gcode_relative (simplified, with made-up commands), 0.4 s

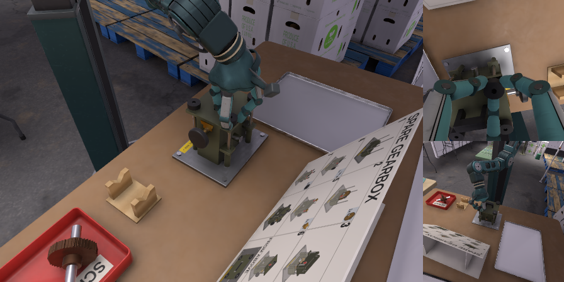R 258 -432 165, 0 0 -100, -100 0 0, 23, tips 0 -19 151, 17 10 151, -19 11 151. Base. Camera 120 -893 571, 14 69 -70, 98 -19 1

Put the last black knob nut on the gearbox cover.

G91 G1 X-0.2 Y0.8 Z-0.8 A0.2 B0.0 C-0.1 S28.4
M100 (thumb) 1.0 -23.3 10.5
M100 (index) 32.3 12.7 18.5
M100 (middle) -33.6 18.6 22.9
